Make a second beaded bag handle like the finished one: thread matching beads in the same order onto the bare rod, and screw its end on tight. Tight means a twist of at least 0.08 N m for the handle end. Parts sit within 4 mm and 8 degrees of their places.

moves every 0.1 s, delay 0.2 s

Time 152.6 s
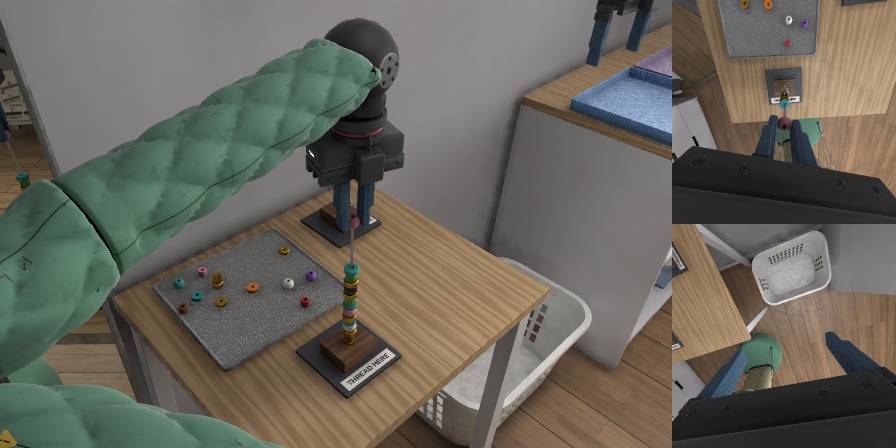C536 R620592496501600499582500558110e736543442 L505615405499600499591501541019e431578305

L500502499
L500503498
L500503498
L500503498
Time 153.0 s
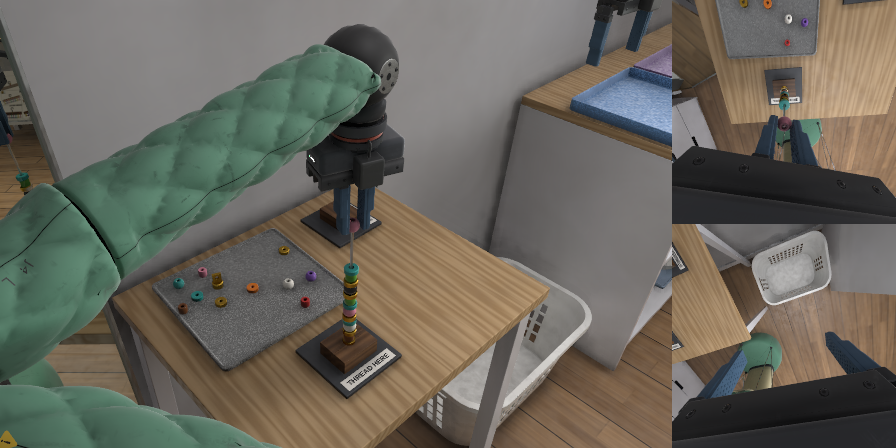C536 R620592496501600499582500558110e736543442 L506617405499600499591501541019e431579305

L500503498
hold
hold
hold
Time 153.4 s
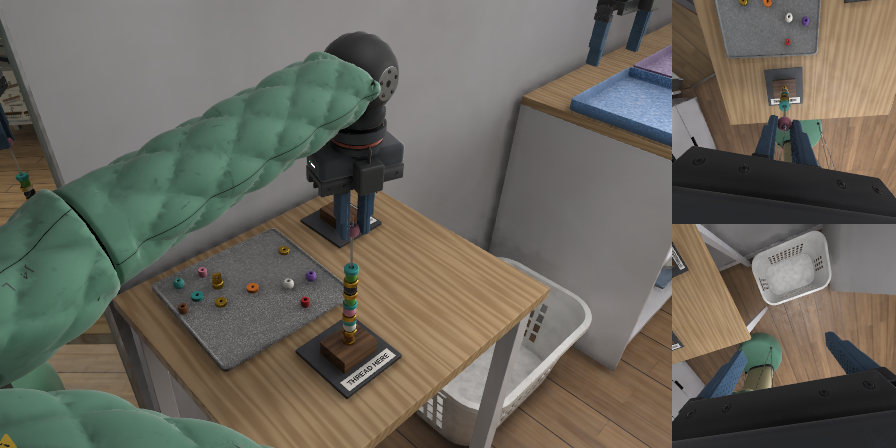C536 R620592496501600499582500558110e736543442 L506618405499600499591501541019e431579305

L500499499500500500509
hold
hold
hold
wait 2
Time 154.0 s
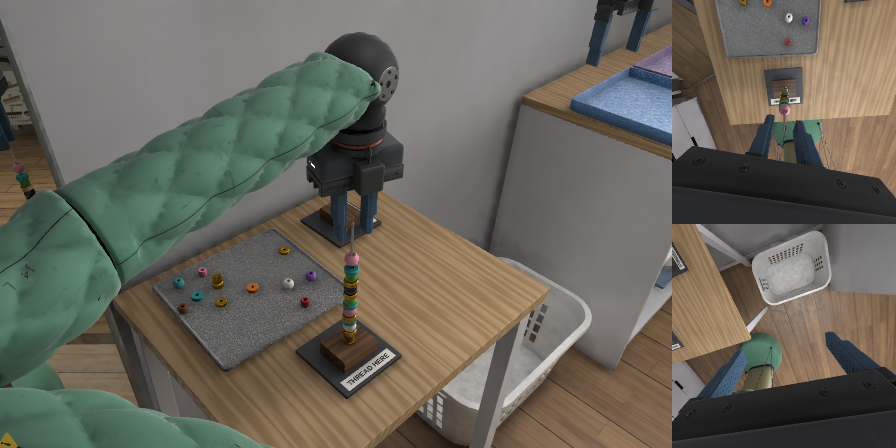C536 R620592496501600499582500558110e736543442 L506619405499600499591501541028e431579305

hold
hold
L499493499
L498486499e502494501
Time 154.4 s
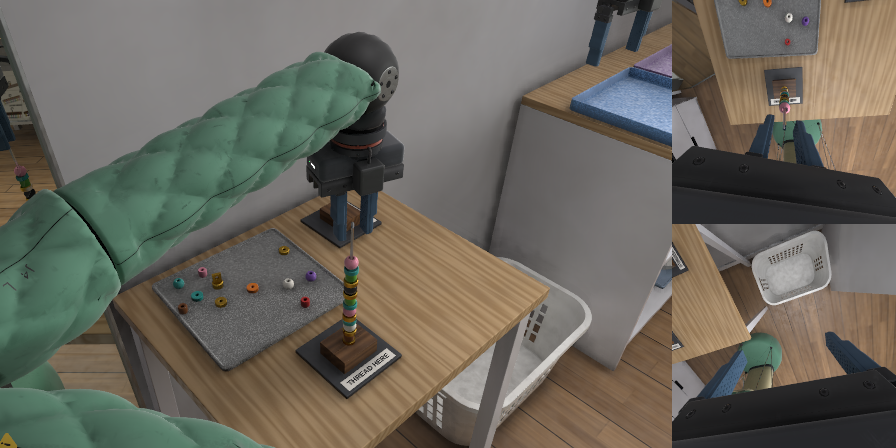C536 R620592496501600499582500558110e736543442 L506619405499600499591501541028e431579305

L493478502e502492500
L485475506e502494501
L473486512e499502501
L462500516500499500500e497509500
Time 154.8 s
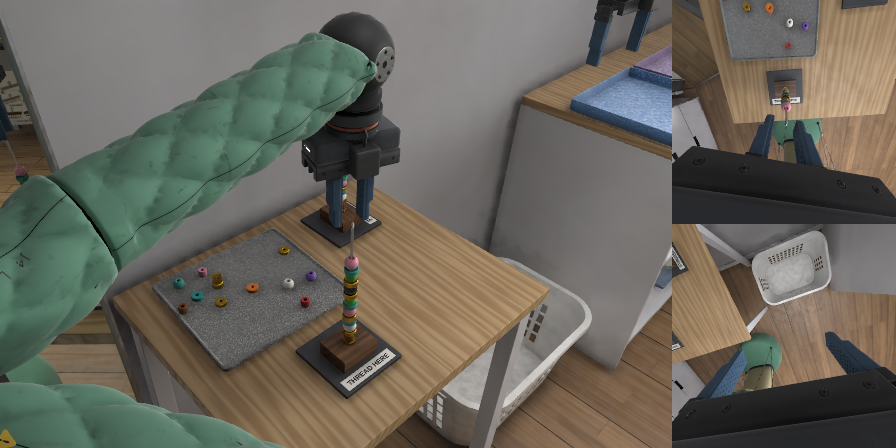C536 R620592496500600499582500558110e736543442 L502611407499600499591501541028e432576304

L458513518e495514501
L461522518501499500500e495517503
L464527517
L465531516500499501500
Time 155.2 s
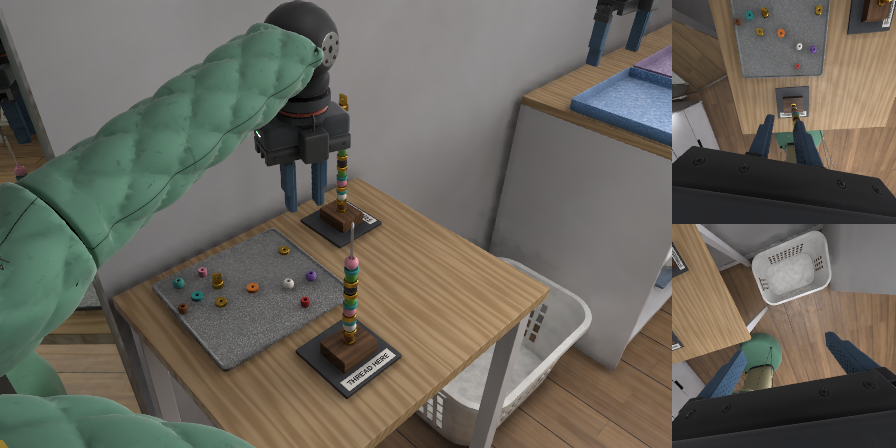C536 R620592496501600499582500558110e736542442 L486615415500600499590500543028e430581303

L467531515500498501500
L468533515
L470536514501499500500e497518506
L472537512e498516506
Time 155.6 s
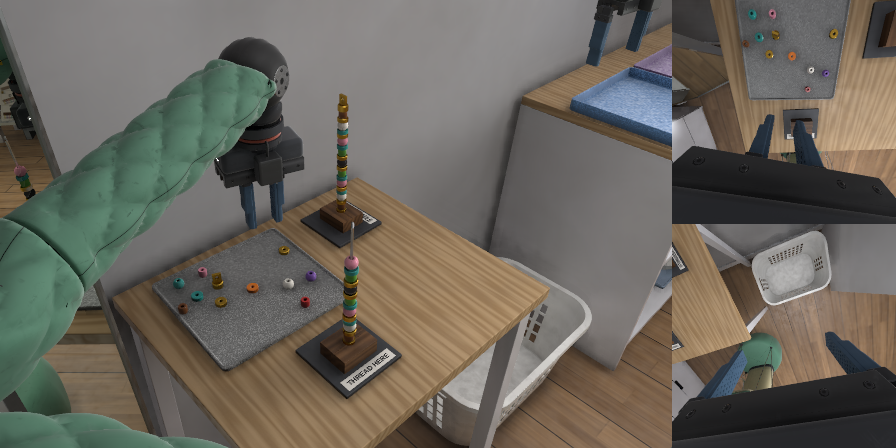C536 R620592496500600499582500558110e736543442 L469631424500600499590501544028e428589305

L473538512501499501500e498518508
L475539512e498520509
L477541510501499500500e498520509
L480541508e498520508
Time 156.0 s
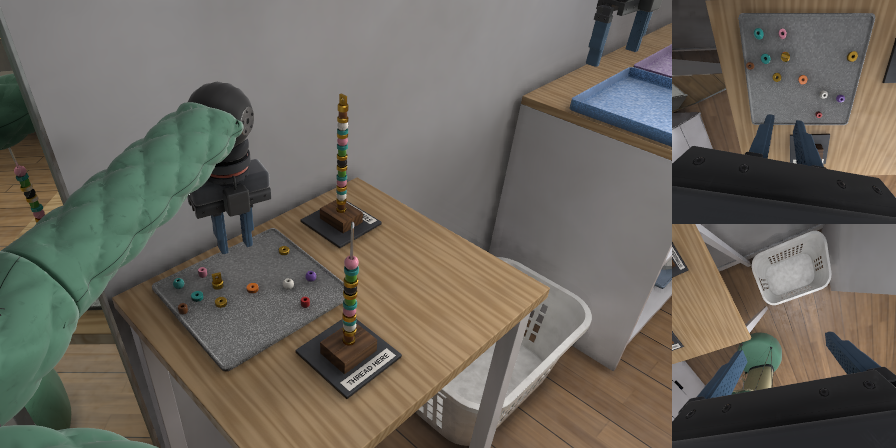C536 R620592496500600499582500558110e736543442 L459647429499600499589501545028e427596306

L485536506500499500500e499517509
L489532504
L494526503501499501500
L497520501501499501500
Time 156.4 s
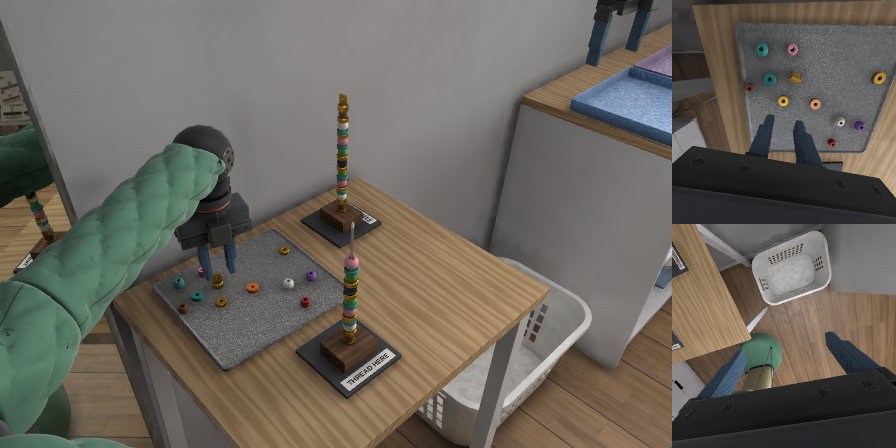C536 R620592496501600499582500558110e736543442 L452663432500600499588501547028e427603308

L499512500
L500506499
L500502499
hold
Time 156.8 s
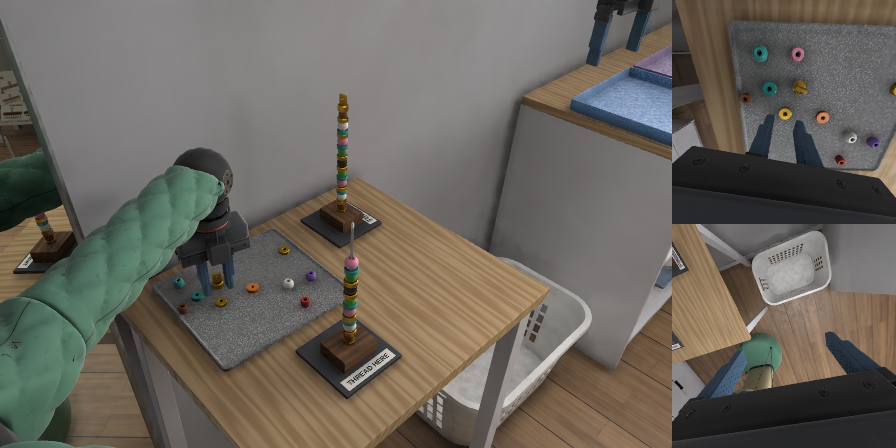C536 R620592496501600499582500558110e736543442 L451670433499600500588501547028e426606309

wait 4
L500498499
hold
hold
hold
L501504500
L501509500
L501514499
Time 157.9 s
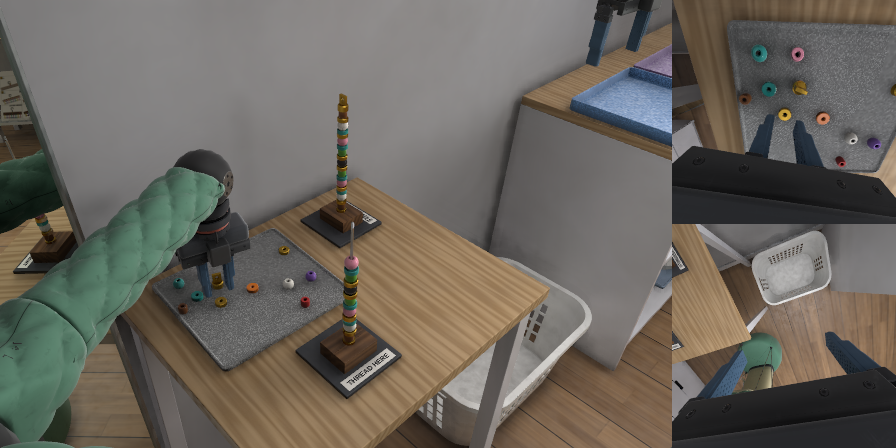C536 R620592496501600499582500558110e736543442 L451671433499600500588501547028e426607309

L500515499e501506507
L500512499
L500506499
hold
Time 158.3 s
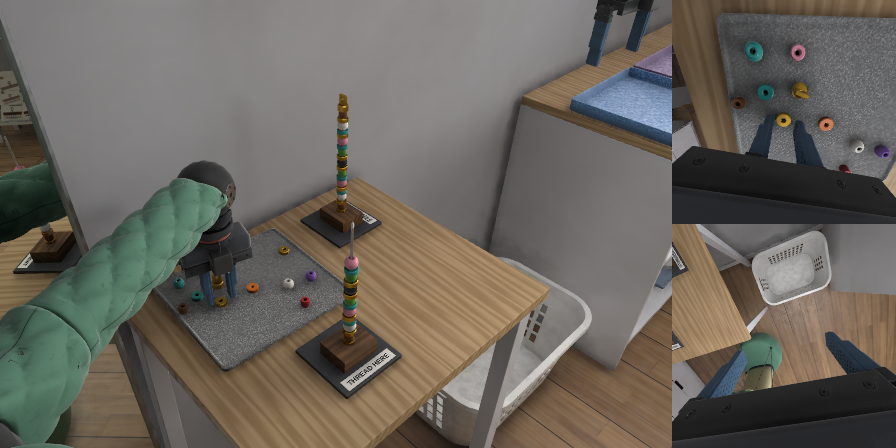C536 R620592496501600499582500558110e736544442 L452677434499600500588501547028e427609310

hold
L500499499500500500497
hold
hold
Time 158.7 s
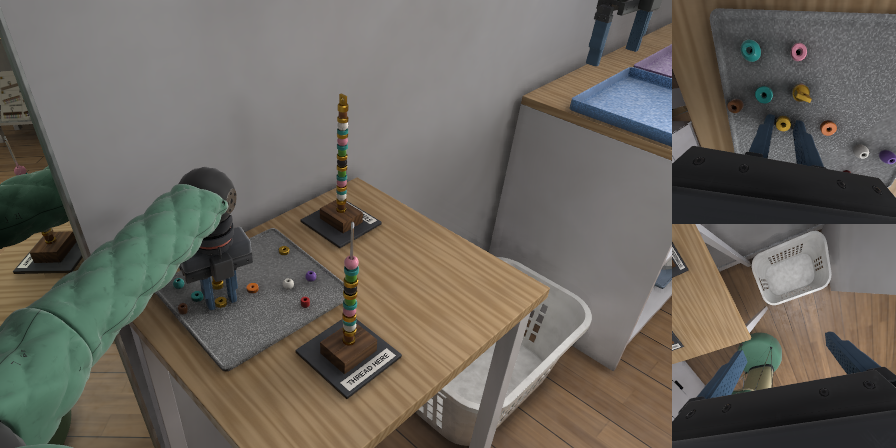C536 R620592496501600499582500558110e736544442 L452678433499600500588501547028e426609310

L500499499500500500497
hold
L500498498500500500497
hold
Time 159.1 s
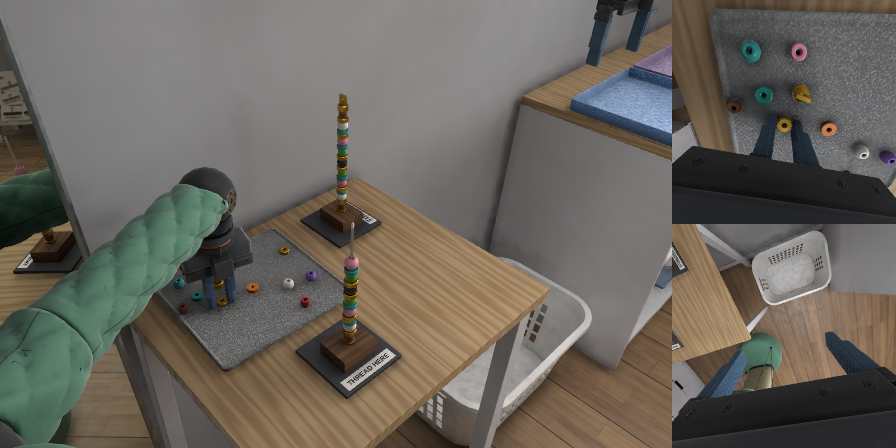C536 R620592496501600499582500558110e736544442 L452678434499600500588501547022e427609310

L500499499500500500497
hold
L500499499
hold
hold
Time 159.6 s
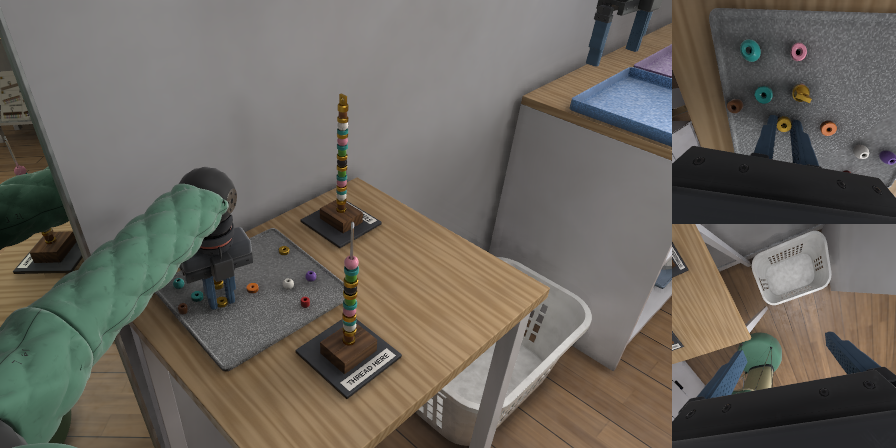C536 R620592496501600499582500558110e736544442 L452678434499600499588501547020e427609310

L500493499
L500486498
L502477498
L505470497
L508462496e501486500
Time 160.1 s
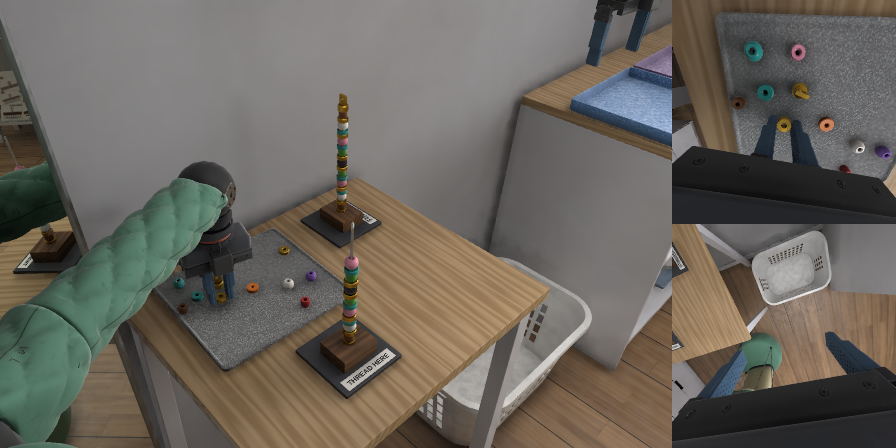C536 R620592496501600499582500558110e736544442 L452673433499600499588501547020e427607309

L511458494e502483501
L513454493500501500500e502483501
L516455491e502484501
L518457490500501499500e502484500
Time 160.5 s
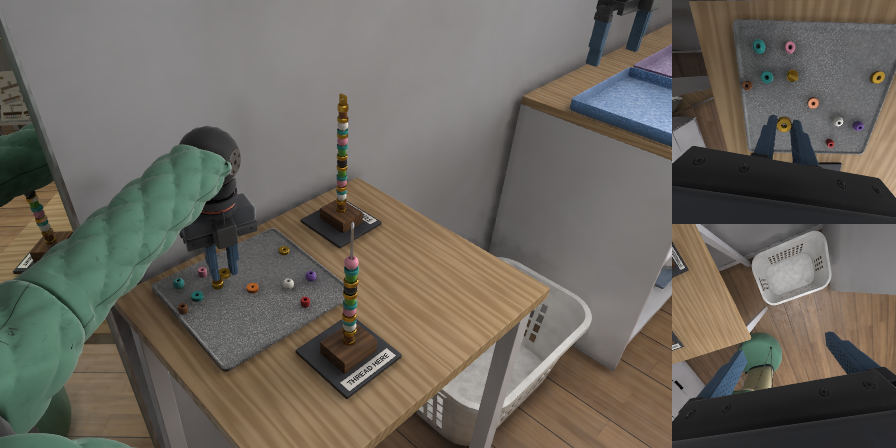C536 R620592496501600499582500558110e736544442 L457653431499600500588501547020e427600308

L520459488e503485500
L522459487500501500500e503485501
L524461486500502500500e503485501
L526461486
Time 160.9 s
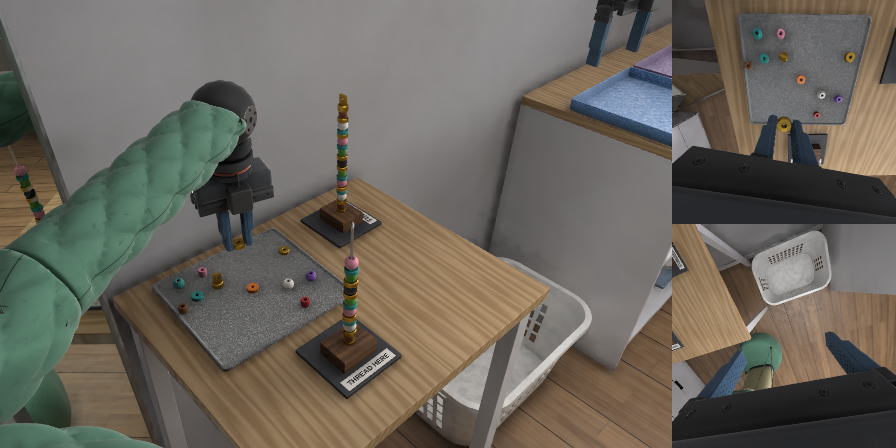C536 R620592496501600499582500558110e736544442 L467635426499600500589501545020e428592305

L527464485
L529464485500501500500
L530468484
L532469482e505484503
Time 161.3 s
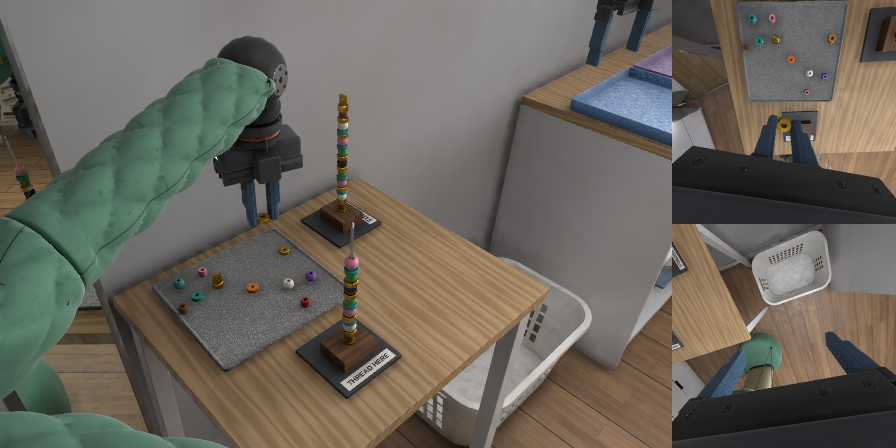C536 R620592496501600499582500558110e736543442 L477622421499600500590501544020e429585304

L534473481499501499500e505484503
L536476480e505486504
L536482480500501500500e504489504
L534490481500501500500e503493504
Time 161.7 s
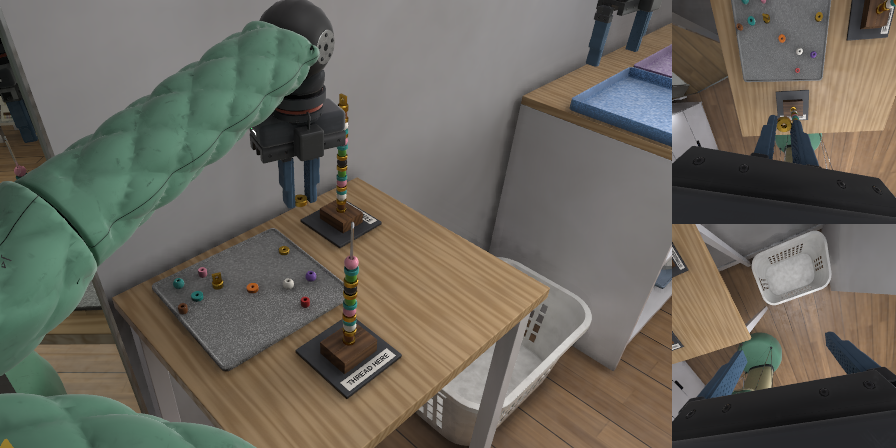C536 R620592496500600499582500558110e736544442 L494609412499600500590501543020e431578304

L528499484500501499500e501497505
L519507488500501499500
L512511492
L505510496
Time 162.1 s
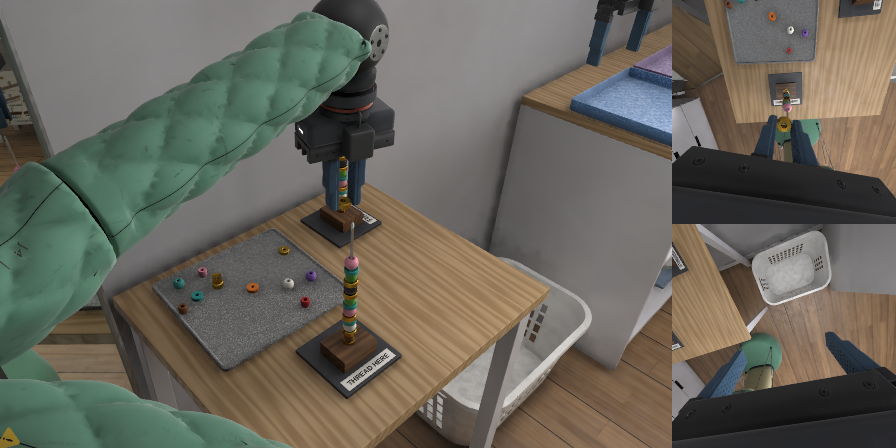C536 R620592496500600499582500558110e736543442 L504609407499600500591501542020e432575304

L502506498
hold
hold
hold
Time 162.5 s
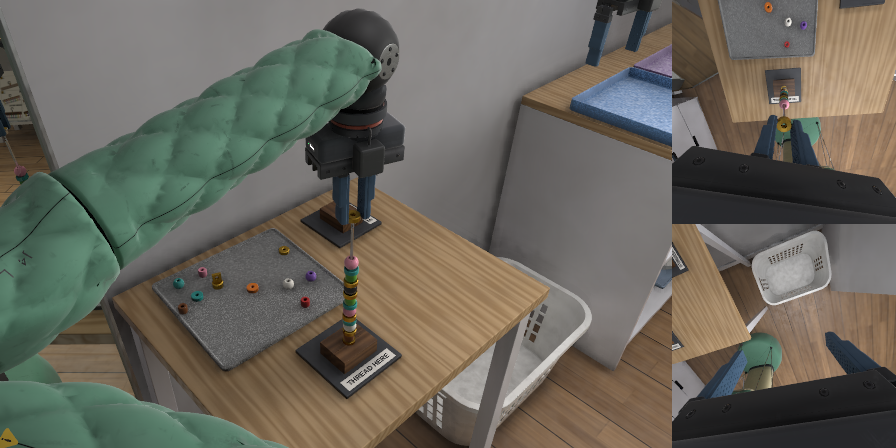C536 R620592496501600499582500558110e736543442 L506613406499600500591501541020e432577305

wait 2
L500500499
hold
L500500498
L500500498
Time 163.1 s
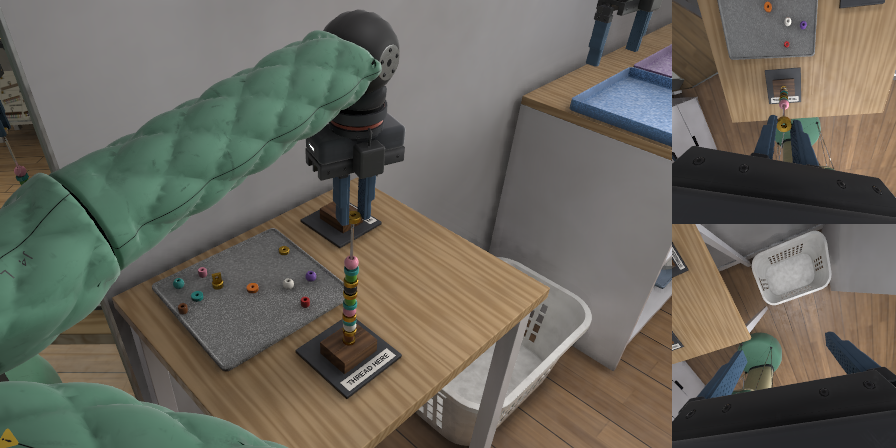C536 R620592496501600499582500558110e736543442 L506613406499600500591501541020e432577305

L500502498
L500503499
L500503499
L500502498
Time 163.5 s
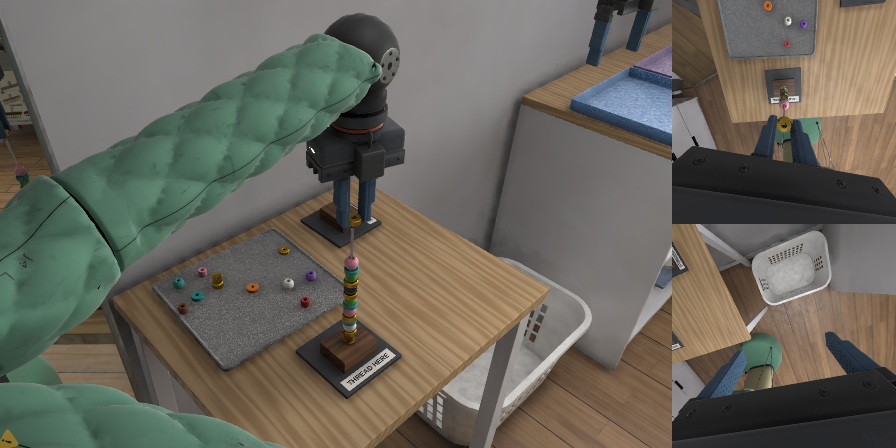C536 R620592496501600499582500558110e736543442 L506614406499600500591501541020e432577305

L499502498
L499503498
L500503499
L500502499
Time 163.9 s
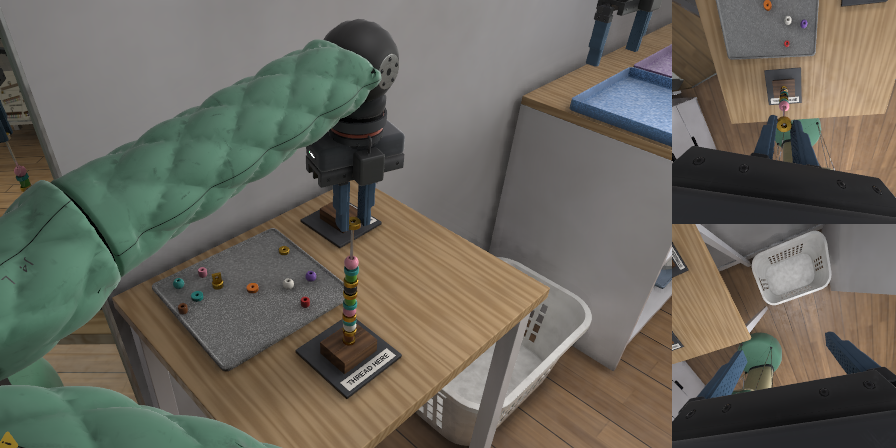C536 R620592496501600499582500558110e736543442 L505616406499600500591501541020e431578305

L500501499
hold
hold
hold
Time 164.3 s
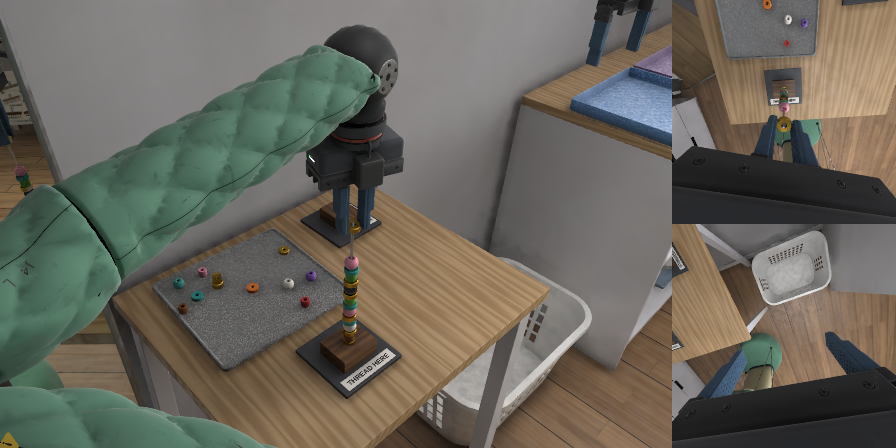C536 R620592496501600499582500558110e736543442 L506617406499600500591501541020e431579305

L500499498500500500509
hold
hold
hold
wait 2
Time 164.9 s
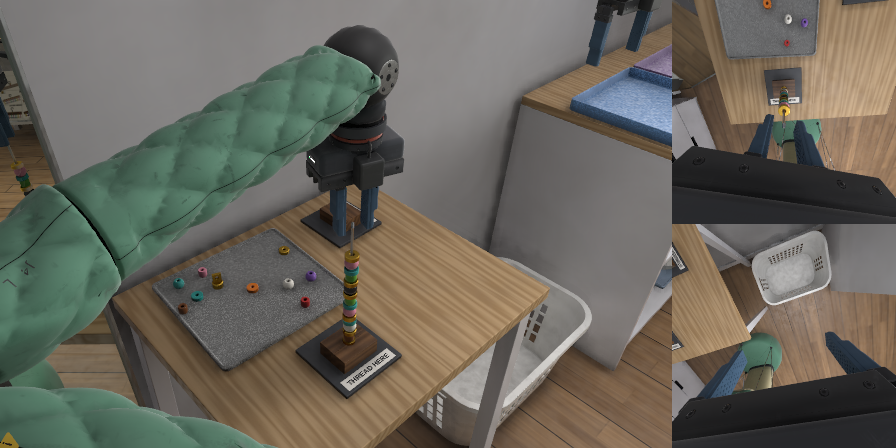C536 R620592496501600499582500558110e736543442 L506617406499600500591501541029e431579305

L499493499
L497487500
L490483503
L481482508e501496501
